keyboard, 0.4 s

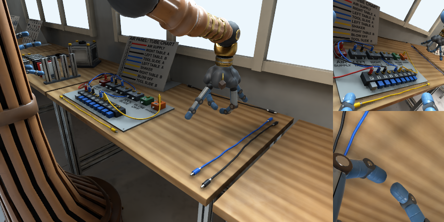R 197 395 804, 0 100 0, -53 0 85, 16, tips 0 -18 163, 146 0 158, 0 18 162, -143 0 160. L -663 260 1171, 98 -1 19, 5 -95 -32, 195, tips 0 110 179, 110 0 179, 0 -109 179, -109 0 179. Camera 505, 0 44 90, 100 0 0

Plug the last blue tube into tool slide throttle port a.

R> d43 f24 s27 q6
